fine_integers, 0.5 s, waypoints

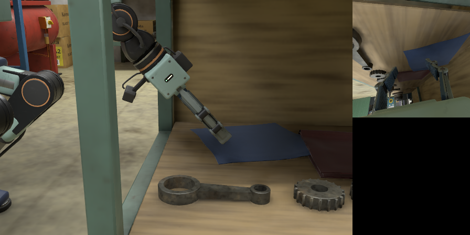R 661 -111 357, 63 20 -75, -31 95 -1, 90. Camera 676 -875 601, -12 95 -28, 99 12 -1
66074,-11093,35693,-3847,23908,1353,9007

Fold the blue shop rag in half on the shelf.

66391,-10558,34771,-3821,23889,1338,4238
